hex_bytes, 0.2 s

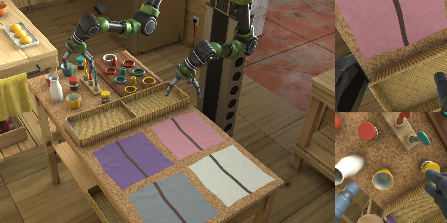R -383 997 1594, 0 100 1, 100 0 4, 100, tips 0 -58 146, 12 58 147, -12 58 147. L 107 1057 1495, -5 100 -2, -100 -5 -8, 126, tips 0 75 145, 12 -74 147, -12 -74 147. Base. Camera 1183, 2 61 79, 100 -3 0

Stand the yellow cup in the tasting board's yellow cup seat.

7297908C87F07F77615888008C2812800774812800774812800800800800800800000800800800800800800800800800800800800
